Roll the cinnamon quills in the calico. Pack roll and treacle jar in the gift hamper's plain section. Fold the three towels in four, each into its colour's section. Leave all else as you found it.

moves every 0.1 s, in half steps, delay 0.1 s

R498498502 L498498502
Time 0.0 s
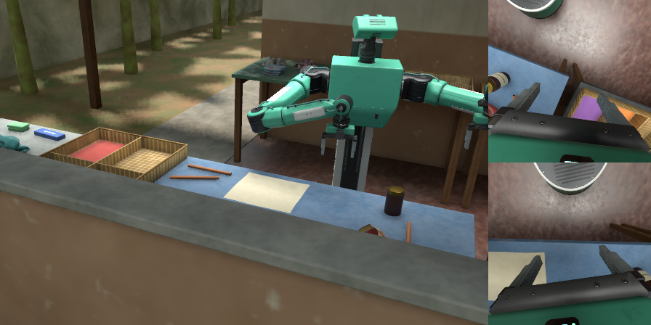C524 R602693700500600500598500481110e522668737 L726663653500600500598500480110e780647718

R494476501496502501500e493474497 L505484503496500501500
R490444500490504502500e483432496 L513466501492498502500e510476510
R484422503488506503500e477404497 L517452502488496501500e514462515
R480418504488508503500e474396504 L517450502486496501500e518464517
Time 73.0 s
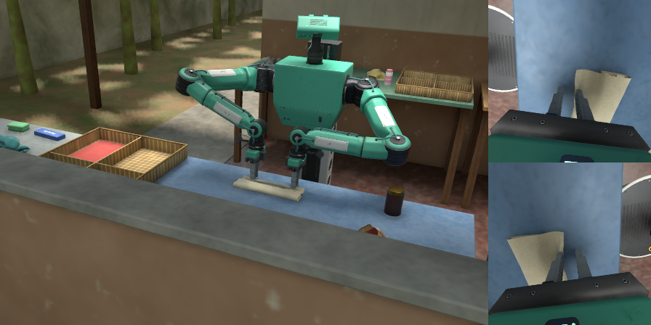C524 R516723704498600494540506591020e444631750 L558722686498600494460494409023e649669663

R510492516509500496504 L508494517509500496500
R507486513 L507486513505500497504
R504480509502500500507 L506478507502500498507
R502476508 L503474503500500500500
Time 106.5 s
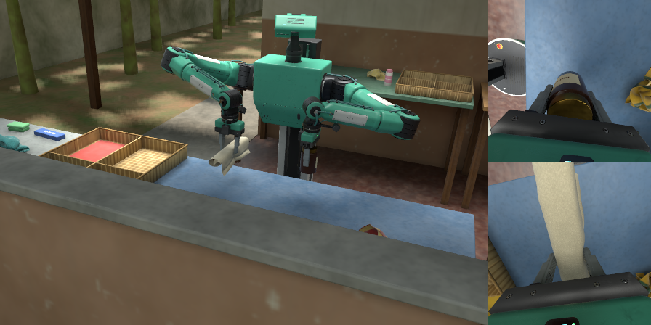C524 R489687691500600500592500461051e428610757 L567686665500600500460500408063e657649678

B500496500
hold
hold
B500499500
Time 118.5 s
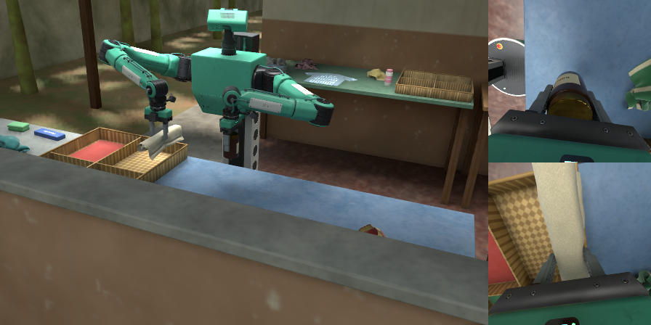C524 R413687723499600500592501461051e352610790 L491686697500600500460500408063e581649710

B500491500
B500490500
B500489500
B500487500
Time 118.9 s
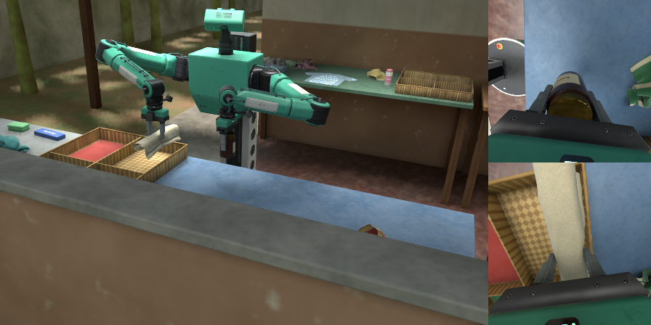C524 R409687725500600500592501460051e348610791 L486686699500600500460500408063e577649711

B500486500
B500485500
B501484500
B501484500
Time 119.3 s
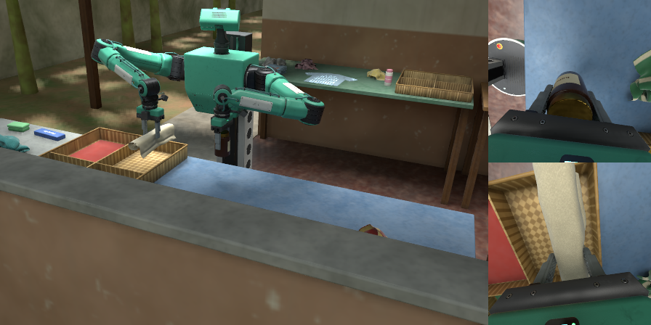C524 R403687727500600500592501461051e342610794 L480686701500600500460500408063e571649714

B500483500
B500483500
B500483500
B500483500
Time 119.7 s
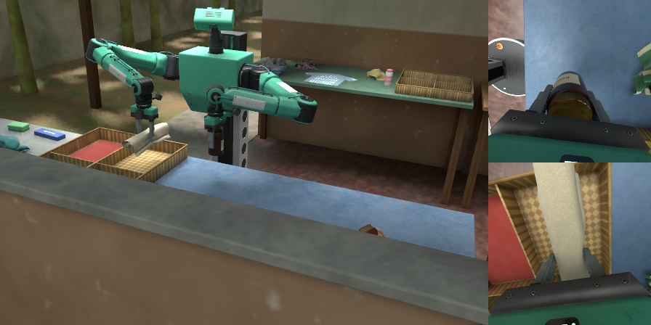C524 R396687730500600500592501460051e335610797 L474686704500600500460500408063e564649717

B500484500
B500485500
B500485500
B500486500
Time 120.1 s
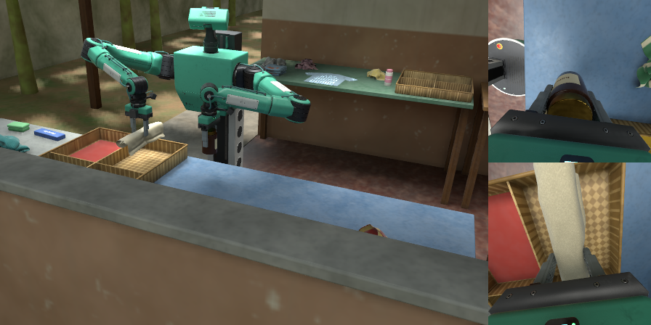C524 R390687733500600500592501460051e329610800 L467686707500600500460500408063e557649720

B500487500
B500489500
B500490500
B500491499
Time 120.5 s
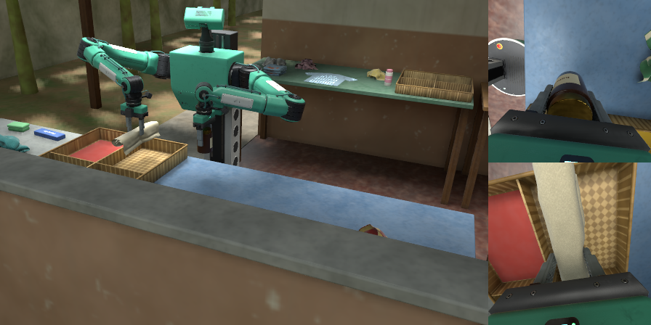C524 R385687735500600500592500460051e324610802 L463686709500600500460500408063e553649722

B500493500
B500495500
hold
B501499500
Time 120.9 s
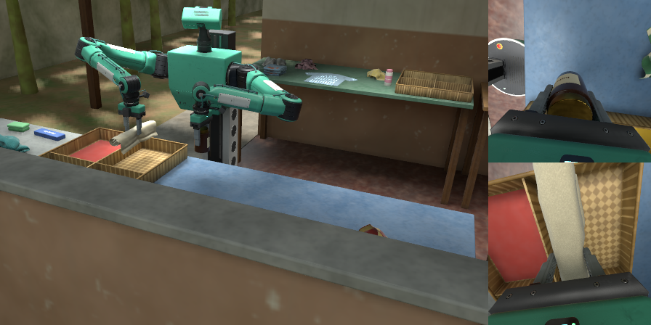C524 R382687736500600500592500460051e322610803 L460686710500600500460500409063e551649722

hold
hold
hold
hold
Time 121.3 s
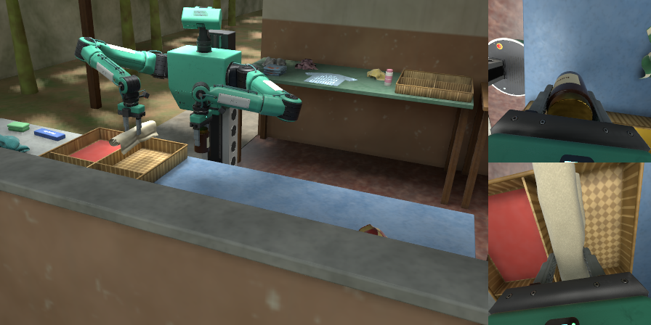C524 R382687736500600500592501460051e322610802 L460686710500600500460500408063e550649722

hold
hold
hold
hold
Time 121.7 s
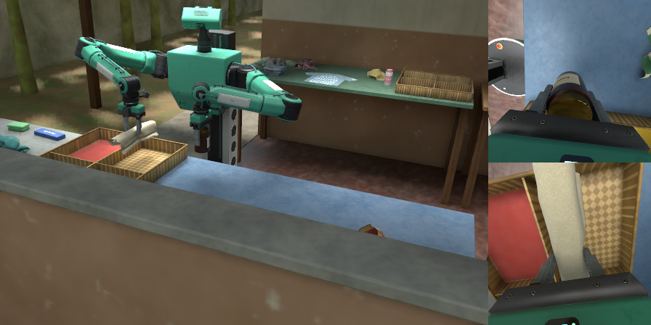C524 R383687736500600500592501460051e322610803 L460686710500600500460500408063e550649722

hold
hold
hold
hold
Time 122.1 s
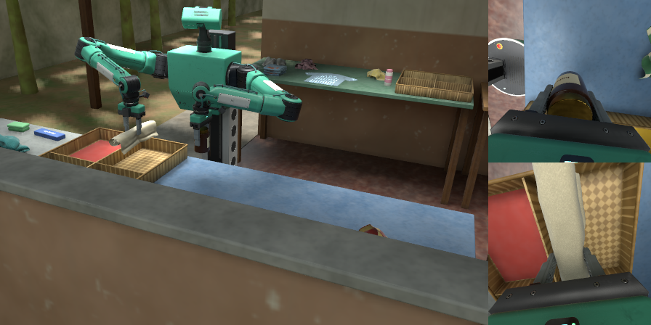C524 R383687736500600500592501460051e322610802 L460686710500600500460500408063e550649722

hold
hold
hold
hold
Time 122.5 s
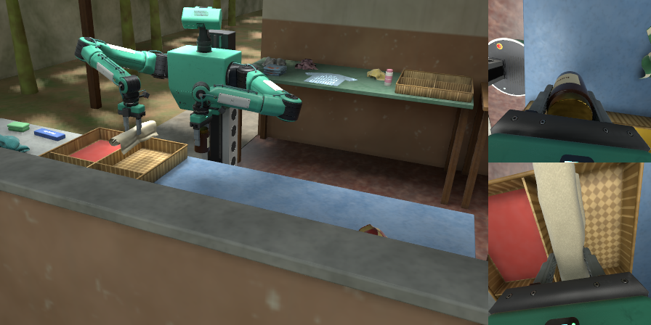C524 R383687736500600500592501460051e322610802 L460686710500600500460500408063e550649722

hold
hold
hold
hold
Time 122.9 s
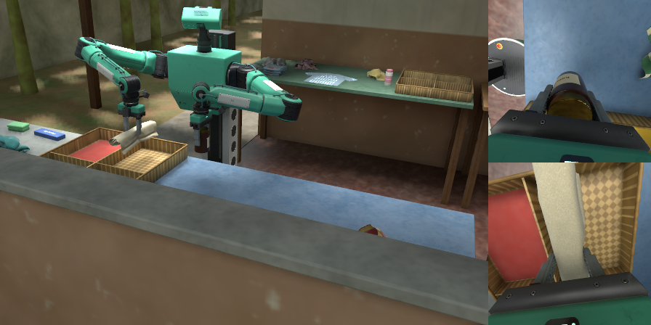C524 R383687736500600500592501460051e322610802 L460686710500600500460500408063e550649722

hold
hold
hold
hold
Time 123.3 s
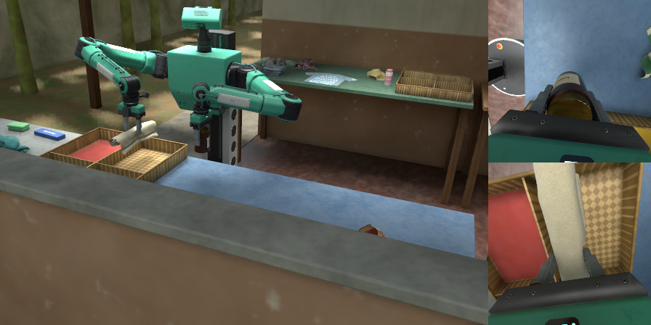C524 R383687736500600500592501460051e322610803 L460686710500600500460500408063e550649722

hold
hold
hold
hold
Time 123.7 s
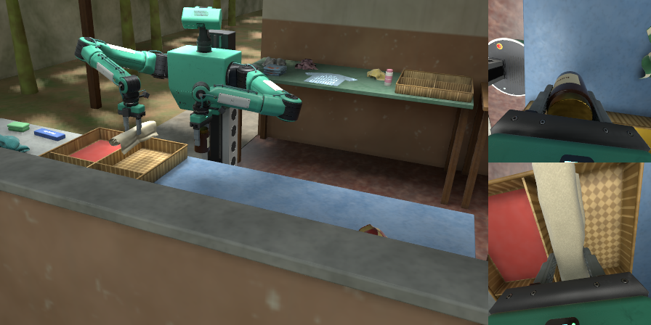C524 R383687736500600500592501460051e322610802 L460686710500600500460500408063e550649722

hold
hold
hold
hold
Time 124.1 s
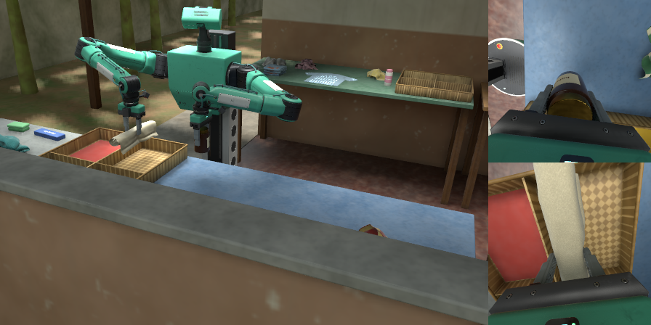C524 R383687736500600500592501460051e322610802 L460686710500600500460500408063e550649722

hold
hold
hold
hold
